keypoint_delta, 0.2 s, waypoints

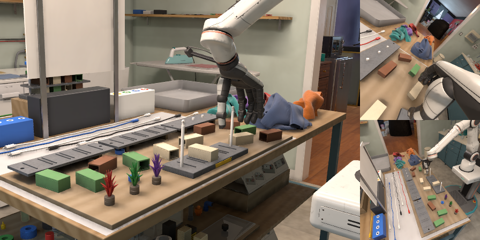R 174 288 1258, -1 100 0, 67 1 74, 90, tips 21 11 177, 30 122 178, 6 122 178, -18 123 173, -39 126 155. Base. Camera 1233, 1 23 97, 100 -3 0

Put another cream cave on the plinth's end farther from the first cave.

R516511513487501511517498491t500500500i500501500m500500500r500500500l500500500 B500500500
